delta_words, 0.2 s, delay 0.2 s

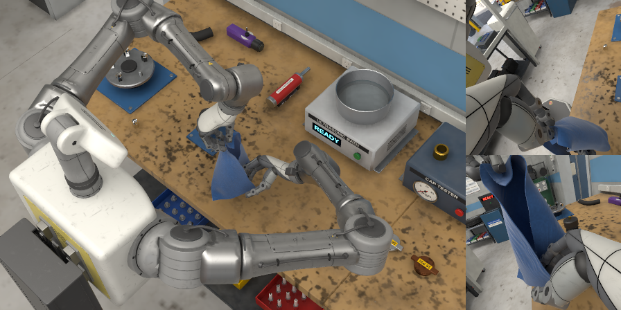R -76 1548 1040, -73 61 -31, -40 0 92, 27, tips 15 29 134, 25 72 135, 6 72 135, -11 73 131. L -127 1372 1070, 20 98 3, 97 -20 12, 0, tips 16 -35 134, 25 -49 134, 8 -52 136, -11 -52 132. Camera 2597, -6 80 60, 100 7 0

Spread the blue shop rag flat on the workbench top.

R close 15t502509500i500493500m500493500r500491500 L right 0t502477492i496509496m498506497r500500500
